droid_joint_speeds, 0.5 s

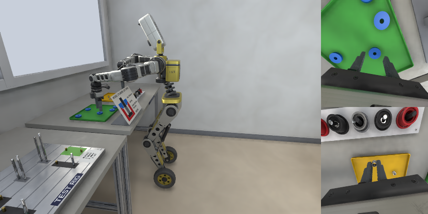R joints 94 18 -98 103 -87 83 -103, 386 -12 93, 0 0 -100, -14 99 0, 14. L joints 83 74 -92 99 -93 81 -110, 415 400 49, 0 0 -100, -70 71 0, 52. Torso joints 384. Base. Camera -151 1414 449, 12 -93 -34, -99 -13 0

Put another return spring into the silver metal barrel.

[0.06, 0.17, -0.02, 0.64, -0.04, -0.03, 0.47, 0.90, 0.00, 0.00, 0.00, 0.00, 0.00, 0.00, 0.00, 0.52, -0.001, 0.000, 0.000, 0.000]
